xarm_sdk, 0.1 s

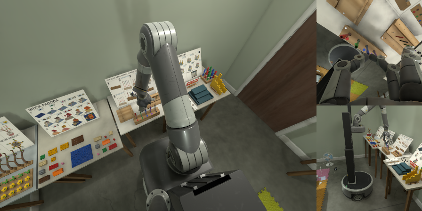R 532 59 958, 10 -3 -99, 66 -74 9, 0, tips 0 -13 175, 30 102 174, 0 10 178, -30 102 174. Base. Head -20 58. Camera 5 133 1818, 50 -18 -85, -34 -94 0
arm.set_servo_cartesian([532.2, 59.0, 958.1, 174.7, -3.1, 42.1])
arm.set_gripper_position(0)
arm.move_thumb(0.0, -12.8, 175.2)
arm.move_index(30.3, 102.3, 173.8)
arm.move_middle(0.0, 9.5, 177.6)
arm.move_ring(-30.3, 102.3, 173.8)
base.move(0.0, 0.0, 0.0)
head.move(-19.9, 58.0)

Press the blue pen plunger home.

arm.set_gripper_position(3)
arm.move_thumb(0.0, 0.7, 169.5)
arm.move_index(30.3, 108.2, 169.4)
arm.move_middle(0.0, -10.5, 167.2)
arm.move_ring(-30.3, 108.2, 169.4)
